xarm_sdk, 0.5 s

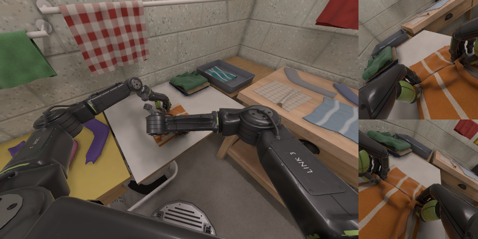R 459 100 15, 21 7 -98, 75 -65 11, 0, tips 17 45 121, 21 59 125, 4 60 124, -12 59 120, -27 58 109. L 564 199 16, -10 -17 -98, -65 76 -6, 1, tips 17 -43 122, 21 -58 125, 4 -60 124, -13 -56 121, -28 -57 110. Base. Head 12 48. Camera 98 18 501, 65 14 -74, 21 -98 0
right.set_servo_cartesian([459.1, 100.2, 15.1, 173.5, -10.8, 50.2])
right.set_gripper_position(0)
right.move_thumb(16.6, 45.4, 121.2)
right.move_index(21.4, 59.2, 125.2)
right.move_middle(4.1, 59.6, 123.8)
right.move_ring(-12.5, 58.9, 120.5)
right.move_little(-27.5, 57.8, 109.4)
left.set_servo_cartesian([563.9, 199.0, 15.5, -176.3, -10.6, -140.1])
left.set_gripper_position(11)
left.move_thumb(16.6, -42.8, 121.7)
left.move_index(21.2, -58.0, 125.1)
left.move_middle(3.8, -60.0, 124.0)
left.move_ring(-12.6, -55.9, 121.3)
left.move_little(-27.8, -57.3, 109.5)
base.move(0.0, 0.0, 0.0)
head.move(11.9, 48.0)

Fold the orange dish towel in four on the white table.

right.set_servo_cartesian([459.9, 100.2, 26.8, 179.0, -10.8, 49.3])
right.move_thumb(16.6, 54.7, 117.3)
right.move_index(20.2, 49.3, 121.2)
right.move_middle(4.1, 55.6, 122.8)
right.move_ring(-12.6, 58.3, 120.4)
right.move_little(-27.5, 56.8, 109.4)
left.set_servo_cartesian([562.6, 202.4, 24.9, -172.6, -10.3, -140.2])
left.set_gripper_position(0)
left.move_thumb(17.5, -57.9, 115.7)
left.move_index(19.9, -46.0, 121.1)
left.move_middle(3.8, -56.0, 123.0)
left.move_ring(-12.6, -54.9, 121.4)
left.move_little(-27.8, -56.3, 109.5)
base.move(0.1, -0.1, 0.0)
